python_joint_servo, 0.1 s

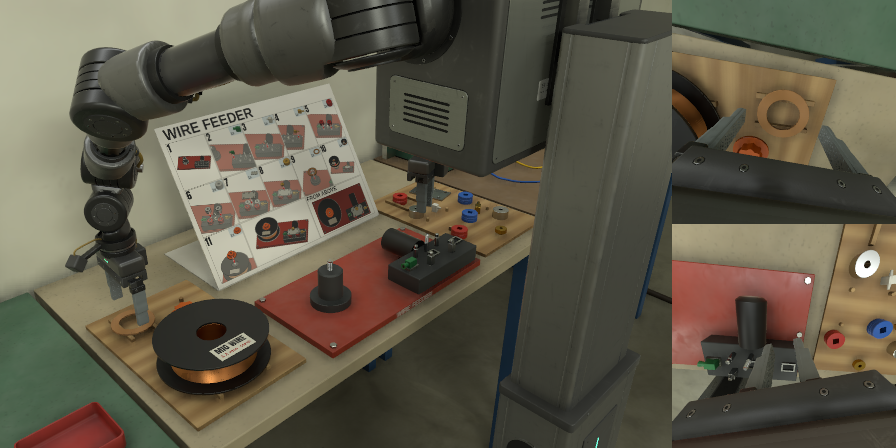R joints 71 37 -112 113 -64 -27 -36, 376 -253 126, -1 0 -100, 33 -95 0, 28. L joints 72 26 -128 53 -44 11 -145, 573 372 58, 0 0 -100, 100 -3 0, 102. Torso joints 939. Base. Camera -414 755 731, 65 -61 -46, -69 -73 -1
right.servo_j([1.236, 0.653, -1.955, 1.978, -1.116, -0.464, -0.635])
right.gripper.move(0.028)
left.servo_j([1.265, 0.459, -2.225, 0.924, -0.760, 0.200, -2.529])
left.gripper.move(0.102)
torso.move(0.939)
base.move(0.000, 0.000, 0.000)

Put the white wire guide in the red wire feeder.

right.servo_j([1.231, 0.758, -1.909, 1.893, -1.089, -0.407, -0.436])
left.servo_j([1.264, 0.459, -2.226, 0.923, -0.760, 0.200, -2.530])
